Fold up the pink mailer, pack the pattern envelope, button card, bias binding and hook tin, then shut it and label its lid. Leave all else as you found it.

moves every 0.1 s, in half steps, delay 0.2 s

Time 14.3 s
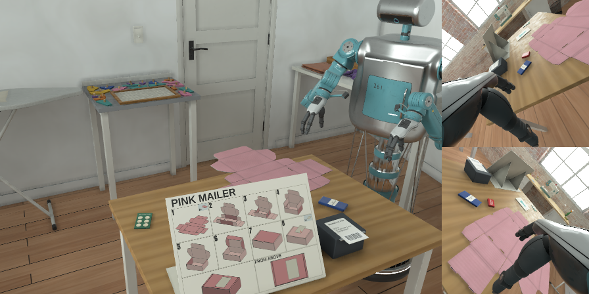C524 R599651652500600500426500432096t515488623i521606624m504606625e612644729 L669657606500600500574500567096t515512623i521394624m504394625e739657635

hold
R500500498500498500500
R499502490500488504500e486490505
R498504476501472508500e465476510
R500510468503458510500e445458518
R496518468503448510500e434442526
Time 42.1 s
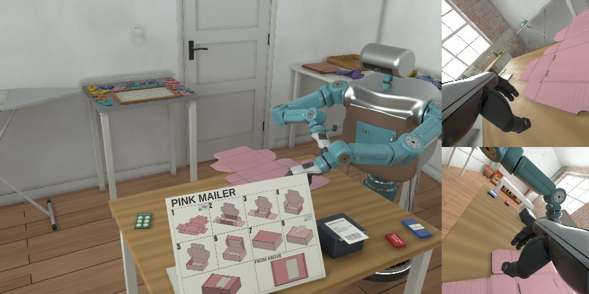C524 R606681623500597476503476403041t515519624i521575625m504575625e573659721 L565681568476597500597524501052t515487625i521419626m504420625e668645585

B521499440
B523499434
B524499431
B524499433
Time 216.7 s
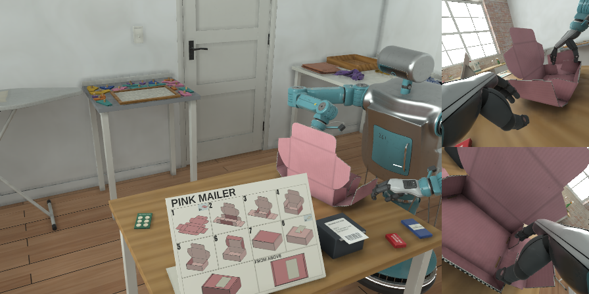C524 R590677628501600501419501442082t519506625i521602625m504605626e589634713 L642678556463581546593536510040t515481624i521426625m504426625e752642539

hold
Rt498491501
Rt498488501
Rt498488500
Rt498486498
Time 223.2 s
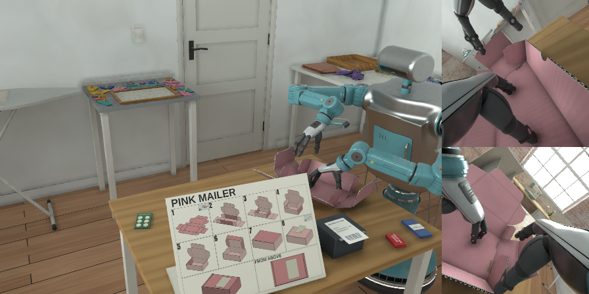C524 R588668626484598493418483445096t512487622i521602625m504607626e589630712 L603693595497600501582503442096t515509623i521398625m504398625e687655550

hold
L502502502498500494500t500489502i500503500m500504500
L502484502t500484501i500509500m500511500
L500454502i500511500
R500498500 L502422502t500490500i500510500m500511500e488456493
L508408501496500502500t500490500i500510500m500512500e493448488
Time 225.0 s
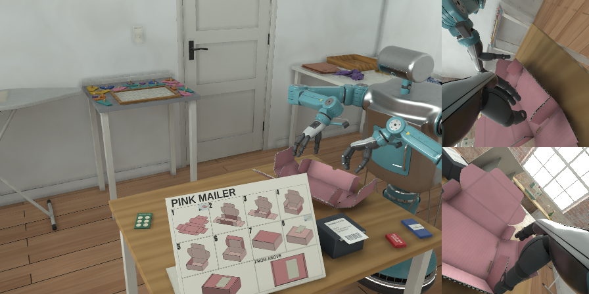C524 R588668625484598493418483445096t512487622i521602625m504607626e589630712 L627669592464586464572501430024t515472624i521433626m504432625e705643538

hold
R500500500
hold
L500502500
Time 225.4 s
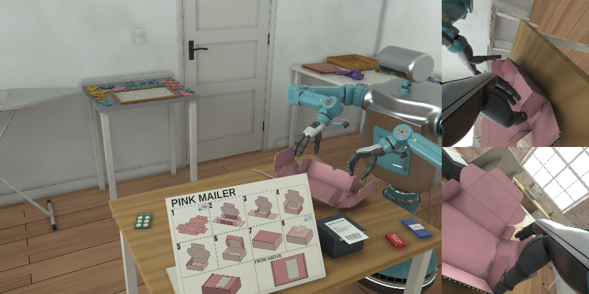C524 R588668625484598493418483445096t512487622i521602625m504607626e589630712 L630674591457580457571500430026t515474624i521432626m504433625e710647537

L500514500498502502500
L502524500494502504500
L502526500494500504500
L502522502496500504500
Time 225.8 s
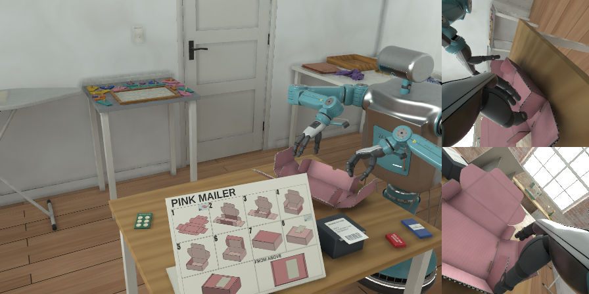C524 R588668625484598493418483445096t512487622i521602625m504607626e589630711 L630676591456579457570500429026t515474624i521432626m504433625e710648537

L500514502
hold
hold
hold
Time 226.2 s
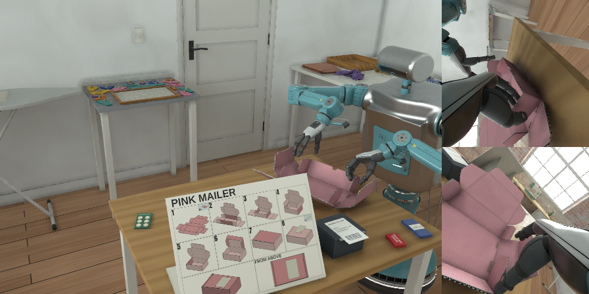C524 R588668625484598493418483445096t512487622i521602625m504607626e589630711 L630679591454577455570500429026t515474624i521432626m504433625e711651538

Lt500495500i500507500m500505500
hold
Lt500495500i500507499m500505500
Lt500496500i500508499m500505500
Lt500496500m500505500
Lt500496500i500505500m500505500
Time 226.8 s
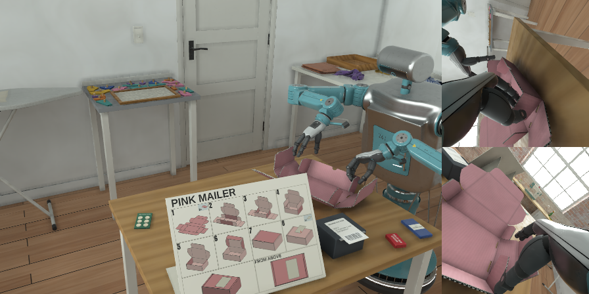C524 R588668625484598493418483445096t512487622i521602625m504607626e589630711 L630679591454577455570500429016t515469624i521439626m504437625e711651538

Lt500495500i500505500m500506500
Lt500495500i500505500m500506500
Lt500495500m500506500
Lt500499499i500501499m500501499
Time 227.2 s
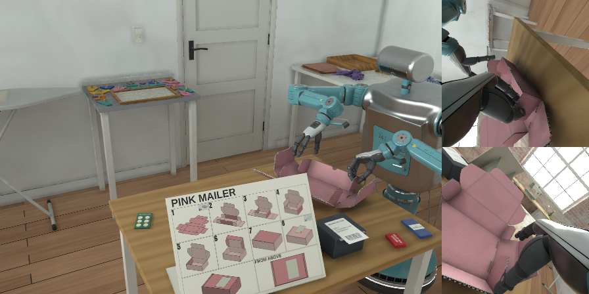C524 R588668625484598493418483445096t512487622i521602625m504607626e589630711 L630679591454577455570500429005t515465624i521445625m504444626e711651538

Lt501489496i499507497m500502498
Lt502480491i498514493m500505496
Lt503474489i498518492m501507496
Lm501507496
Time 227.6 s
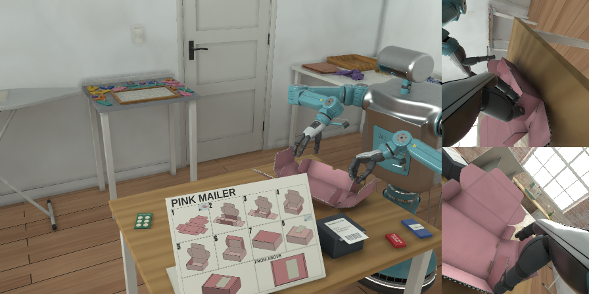C524 R588668625484598493418483445096t512487622i521602625m504607626e589630711 L630679591454577455570500429000t516462624i521447625m504448625e711651538

hold
hold
Lt502476489
hold
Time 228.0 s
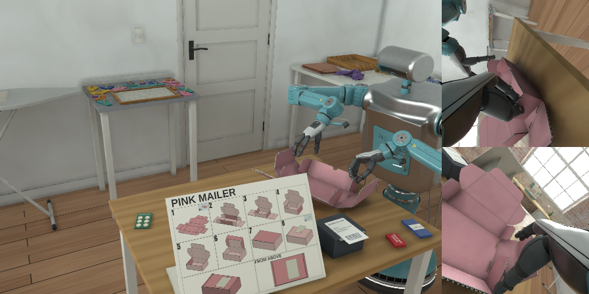C524 R588668625484598493418483445096t512487622i521602625m504607626e589630711 L630679591454577455570500429000t516461624i522449625m505448624e711651538

L496502494506498494500e498488496
L491502491511498487500
L487504487517500481500
L485506485523500478500
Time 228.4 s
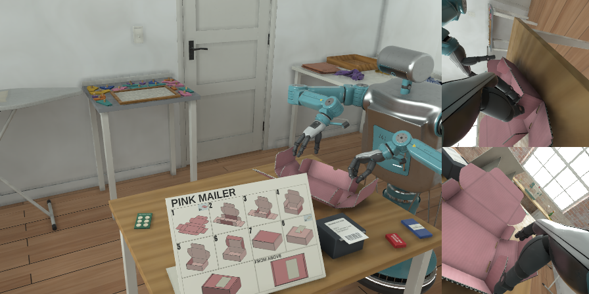C524 R588668625484598493418483445096t512487622i521602625m504607626e589630711 L630680590456578456571500429000t516461624i522449625m505448624e711650538

L485508485525500476500
L485508485525500476500
L485510485523500476500
L487510487521500479500
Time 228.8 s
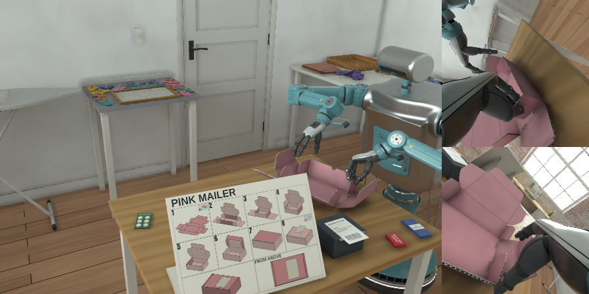C524 R588668625484598493418483445096t512487622i521602625m504607626e589630711 L627680588468589468571500429000t515461624i522449625m505448624e710647537

L489510489517500483500
L491508493513500487500
hold
hold
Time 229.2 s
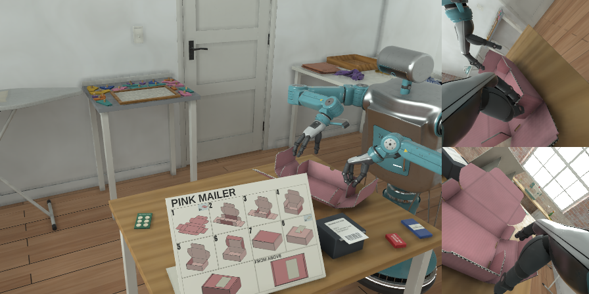C524 R588668625484598493418483445096t512487622i521602625m504607626e589631711 L625682586482597482571500429000t515461624i522449625m505448624e708646537

Lt504476489m500508496
hold
R498500496500502498500t504501501m500499500
R487496479501512492500
R475492460505522484500m500500499
